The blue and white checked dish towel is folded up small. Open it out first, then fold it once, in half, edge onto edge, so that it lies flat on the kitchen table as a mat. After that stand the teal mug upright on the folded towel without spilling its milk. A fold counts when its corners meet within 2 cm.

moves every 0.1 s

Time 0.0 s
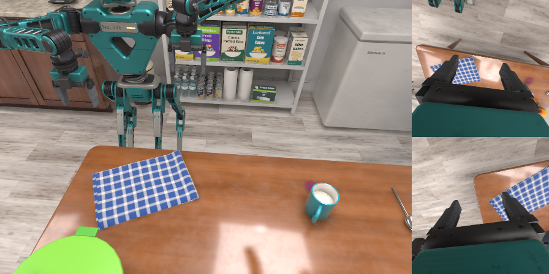C543 R393635435500600500600500491094e331591473 L485616458500600500600500491094e530565516

hold
hold
R503500501501501498500
R506501503501503496500
R510502504502505494500
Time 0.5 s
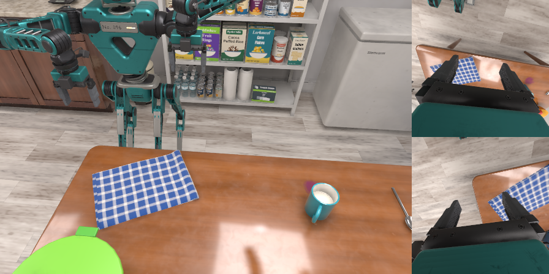C543 R395635436503600501599497489094e331592473 L485616458500600500600500491094e530565516

R514502506504507492500e499501500
R518501508505509490500e498499501
R521500509506511488500e497501501
R525498511509514486500e497506500
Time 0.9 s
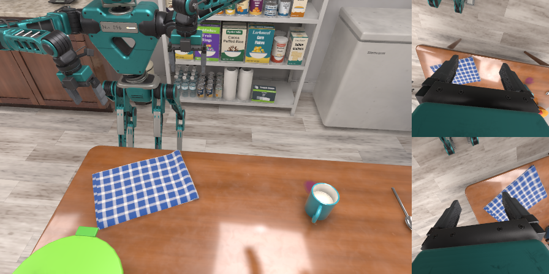C543 R402636439518598507595484475094e330592473 L485616458500600500600500491094e530566516

R528496512511516484500e496508500
R531493513513518482500e495505501
R533488514517520481500e495506501
R534483513520523481500e495508501
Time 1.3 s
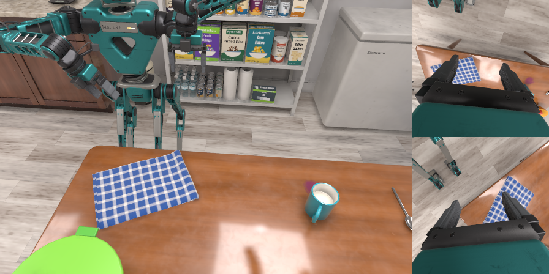C543 R416633445546587517578469445094e329595473 L485616458500600500600500491094e530565516

R534478512524525480500e494510501
R533473509528526480500e493510502
R530468505533526480500e494507502
R527463500537527479500e492509503
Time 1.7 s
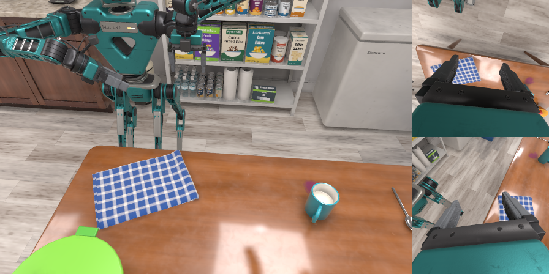C543 R431621449577559524541484410094e326598474 L485616458500600500600500491094e530566516

R523459494541528480500e493511502
R517458488546527480500e493511503 Le500497500
R511459480551526480500e492512504
R504463472554525479500e492513503
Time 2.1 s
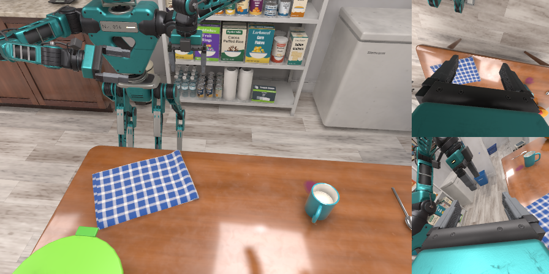C543 R439603443598518513504545411094e323603475 L485616458500600500600500491094e530565516

R497467466557524479500
R489476459560522479500
R483485455562520477500
R478498452564520476500
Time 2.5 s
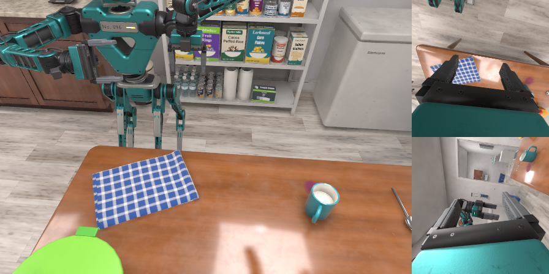C543 R435591426597487479508598480094e320608477 L485616458500600500600500491094e530565516

R473510453565519475500
R470523457565519475500
R468536462564519474500
R468546470563520474500e494512505
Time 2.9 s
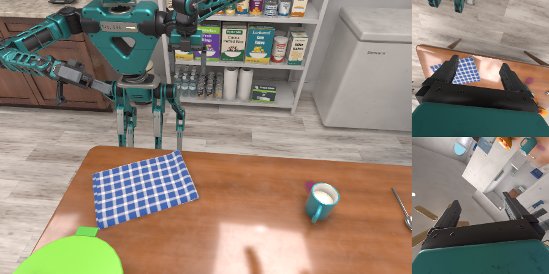C543 R422601407580494441549562561094e316613479 L485616458500600500600500491094e530565516

R468555480563521475500e492507506
R469559491560522476500e492506506
R469561500557524479500e494506505
R466558506553526482500e494504505
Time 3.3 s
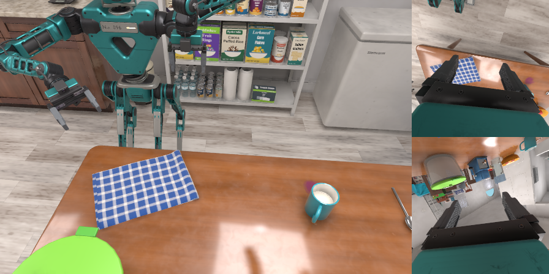C543 R408627402561533428579476556094e313617482 L485616458500600500600500491094e530565516

R465552511549528484500e493501505
R462544513544530487500e494498504
R460536514539531491500e493493504
R459529515534532493500e493493504
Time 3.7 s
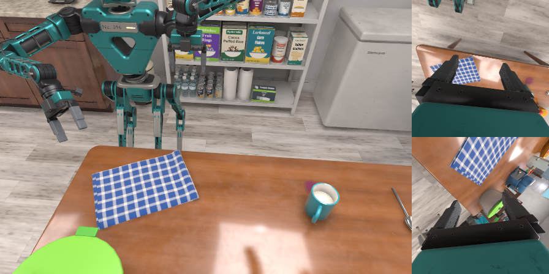C543 R391647407541569440580442487094e310616484 L485616458500600500600500491094e530565516

R459523516530532495500e494495504
R461518518527531496500e495493503
R463513519525531498500e495493503
R467510520522529499500e496493502
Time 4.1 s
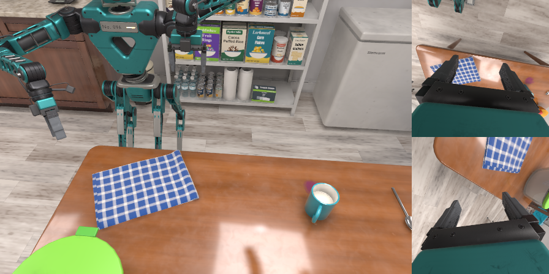C543 R373655415521589460556456430094e307613486 L485616458500600500600500491094e530565516

R470507520520527500500e495492503
R472505521518525501500
R477502520515522502500
R480500518513520502500
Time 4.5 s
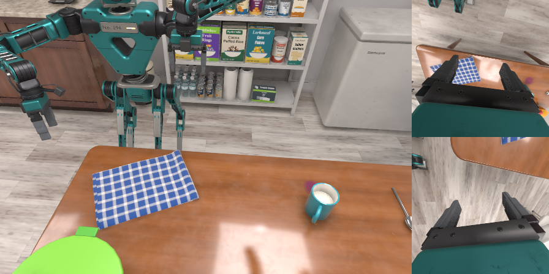C543 R361658425508598480523479405094e305611487 L485616458500600500600500491094e530565516

R482499517512518502500
R485499515510515502500
R488499513508513502500
R490498510507510502500
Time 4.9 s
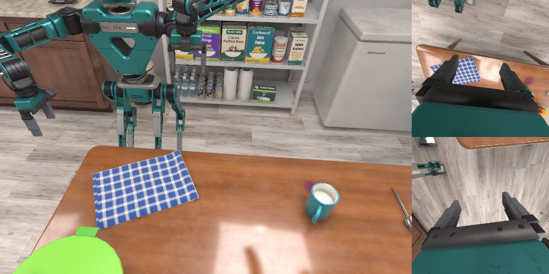C543 R354657431502600494499494400094e303610488 L485616458500600500600500491094e530565516

R493498507505507502500
R496499505503505502500
R498500503
hold
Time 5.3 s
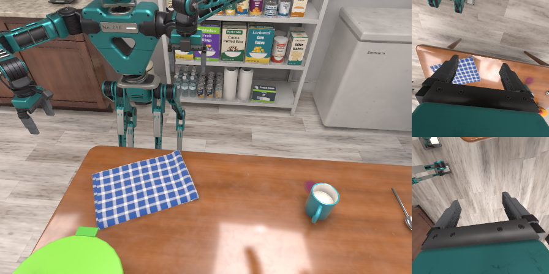C543 R352657434500600500491500400094e303609489 L485616458500600500600500491094e530565516

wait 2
L501500500
L503500498499499501500
L507500495498499503500
L511501492497498505500
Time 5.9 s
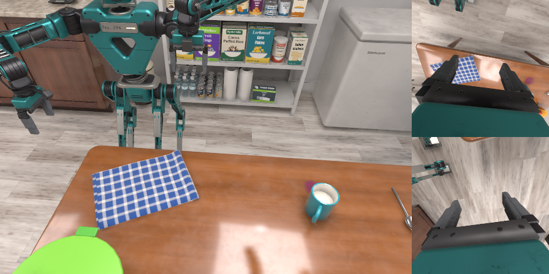C543 R352657434500600500491500400094e303609489 L486616457498600498600502492094e531567517

L515502490497497506500e509511507
L519503488496497507500e510513509
L522505487495497508500e512520510
L526508485494497509500e513527510
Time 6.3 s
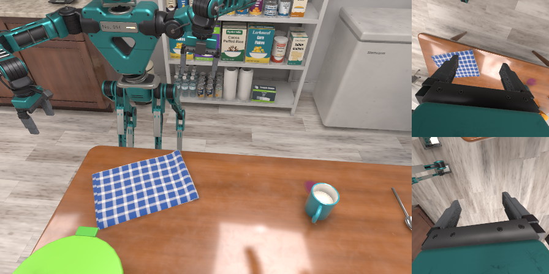C543 R352657434500600500491500400094e303609489 L494617452487599492599513496094e536574521

R500500500 L528512483494497510500e513530509
L528517482493497511500e512534507
L527523481493497511500e511539505
L525529480494498511500e509544502
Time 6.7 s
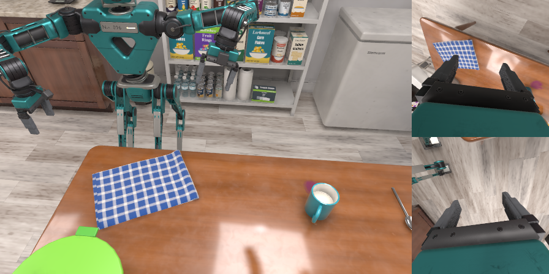C543 R352657434500600500491500400094e303609489 L507625444471594481596529498094e542590524

L520536478494500511500e505544496
L513543477494501510500e502548493
L505548475494502510500e497551487
L493549472494505509500e492548481
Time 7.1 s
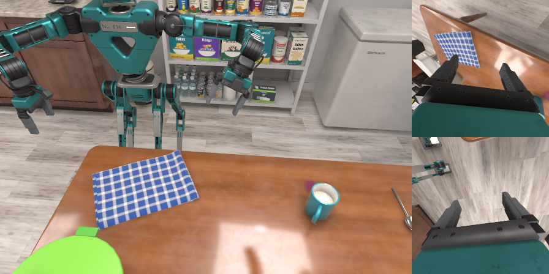C543 R352656434500600499491499400094e303609489 L513643434455585474589545493094e542611520

L483554471495507507500e487546476
L474554471496510505500e482542471
L465552473498512502500e477537466
L457548476500514500500e472531462
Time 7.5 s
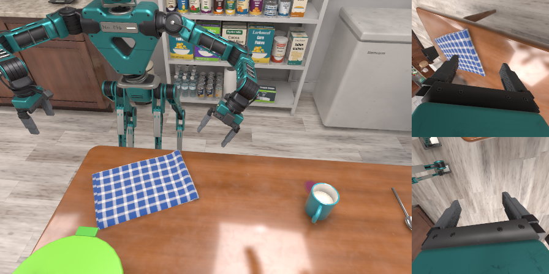C543 R352657434500600499492499400094e303609489 L502667422444580477583552478094e534630507

L451543478501517497500e468523459
L447537480500519495500e464518458
L444529481499521493500e461512458
L444522483499522491500e459504458
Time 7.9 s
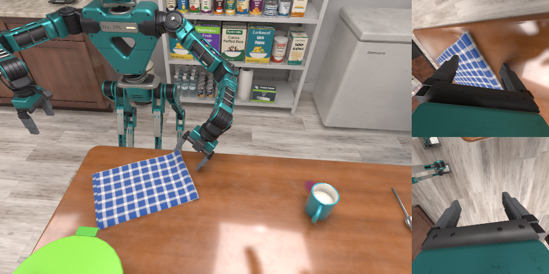C543 R352656434500600499492499400094e303609489 L480682412446584494577546455094e519638489

L440519484498523491500e455501460
L437518484497524492500e452499463
L439515485497524492500e451494466
L444509486497524493500e452491471
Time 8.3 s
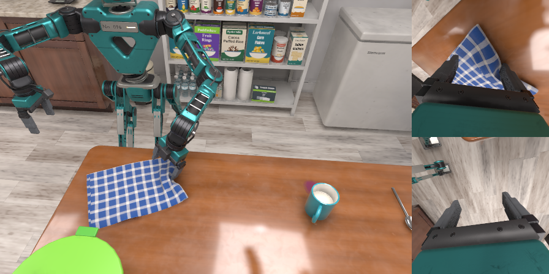C543 R352656434500600499491499400094e303609489 L459685405466594505567527431094e501634472

L452502488496523493500e456488475
L465495488496520491500e462484482
L476488489495516490500
L481486490495513490500
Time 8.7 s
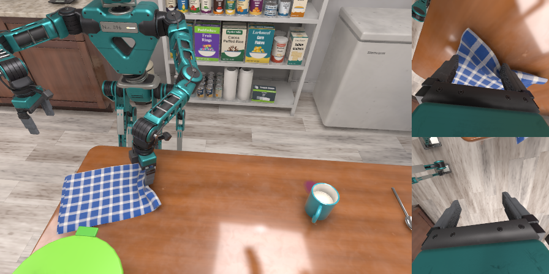C543 R352657434500600500492499400094e303609489 L443683400483598506547514413094e483628463

L486487491495511490500
L489487492495509491500
L492489493496507493500
L495492495498505495500
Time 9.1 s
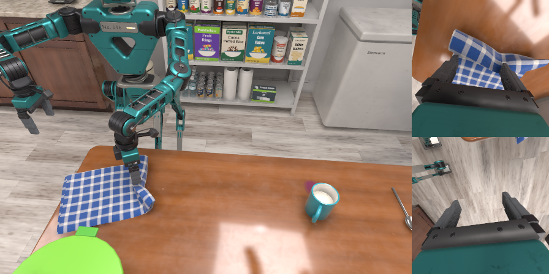C543 R352657434500600500492499400094e303609489 L438678396498600501535502406094e474622460

L497496497
L498498499499501499500
hold
hold
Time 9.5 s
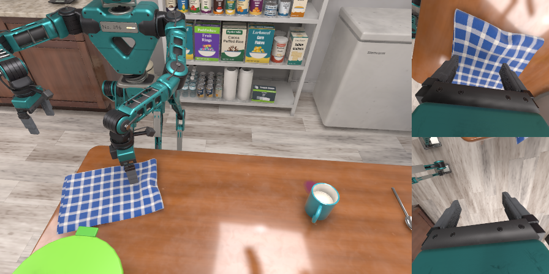C543 R352657434500600500492500400094e303609489 L437677395500600500532500405094e472621460

hold
L493503501500502500492
L484505502500504500481
L478507503500506500500
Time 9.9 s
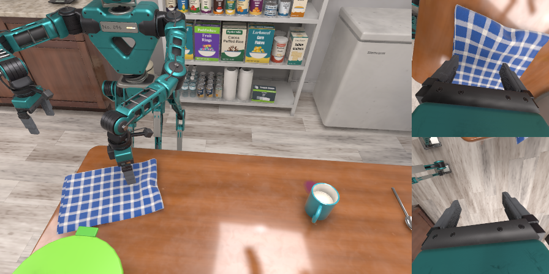C543 R352657434500600500491500400094e303609489 L433678396500600500529500404090e470622460

L477509503500506500480
L481512502500505500500
L487515501500504500500
L494516500
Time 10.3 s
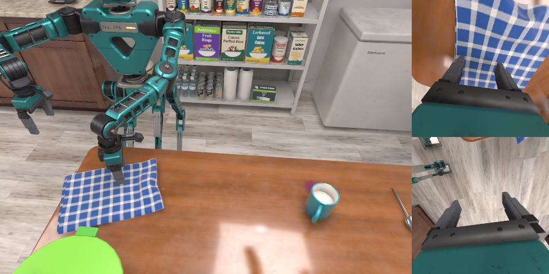C543 R352657434500600500491500400094e303609489 L425683397500600500522500402070e462623460

L499514500
L500508500
L500503500
hold
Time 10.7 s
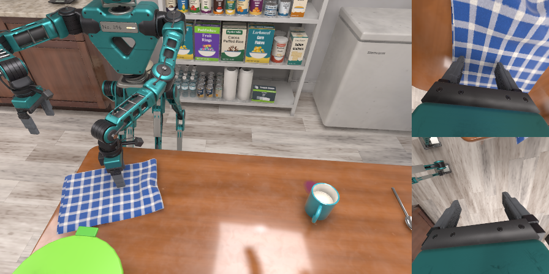C543 R352657434500600500492500400094e303609489 L425687397500600500521500402070e460625461

hold
hold
L500501500
L500502500
L500503500
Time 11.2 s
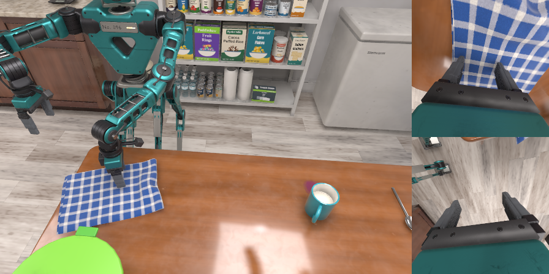C543 R352657434500600500491500400094e303609489 L425688397500600500521500402070e460625461

hold
L500501500
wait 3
L500501500
L500502500
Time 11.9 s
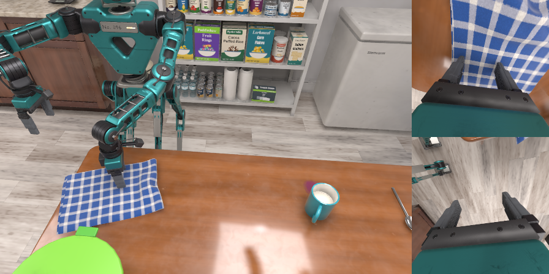C543 R352657434500600500491500400094e303609489 L425688397500600500521500402070e460625461

L500502500
L500502500
L500503500
hold
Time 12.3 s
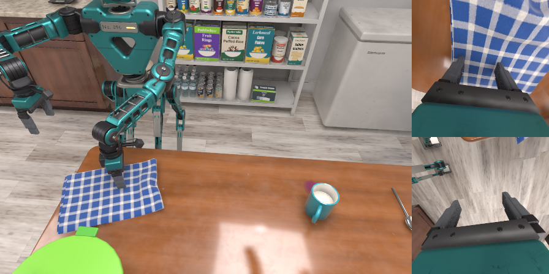C543 R352657434500600500492499400094e303609489 L425689397500600500521500402070e459625461

hold
L501502501500501500500
L507502506500504500500
L515502512500507500500
L522503517500509500500
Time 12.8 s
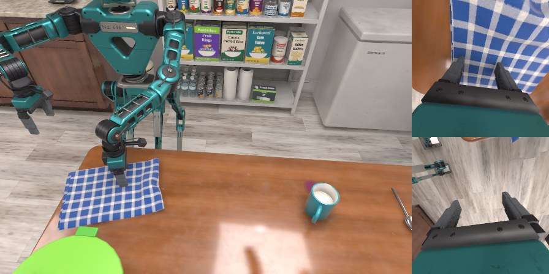C543 R352657434500600500492500400094e303609489 L428689399500600500516500401070e467627461

L525503521500511500500
L527503523500512500500
L527503522500511500500
L523503519500510499500
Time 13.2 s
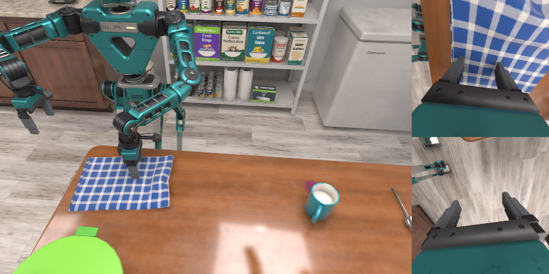C543 R352657434500600500492500400094e303609489 L438689408499600500499500400070e486632465

L517504515501508499500
L510504509
L505503504500502500500
hold
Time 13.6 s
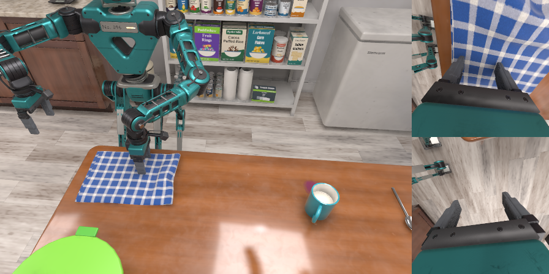C543 R352657434500600500491500400094e303609489 L443689412500600500492500400070e492632467

hold
L500494500
L496486501500500499494
L482485503
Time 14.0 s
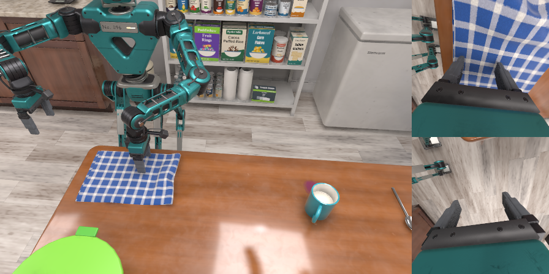C543 R352657434500600500492500400094e303609489 L442686413500600500492500400070e492631467

L467490505500500500487
L459496506
L457499506500500500493
L456499506
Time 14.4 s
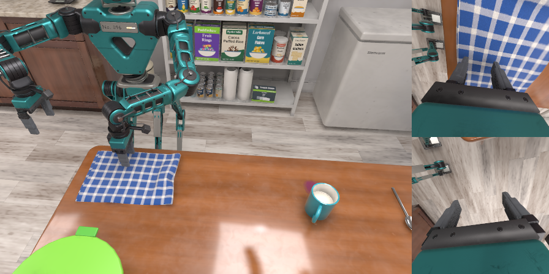C543 R352657434500600500492500400094e303609489 L426683415500600500492500400051e481631464

L456500506499500500494
L458501507
L463503506
L477508503
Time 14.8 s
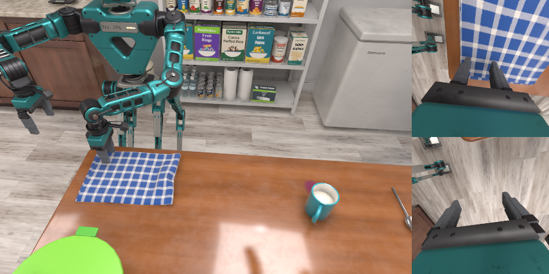C543 R352657434500600500491500400094e303609489 L407684418500600500492500400045e466631463

L490512501
L497509501
hold
hold
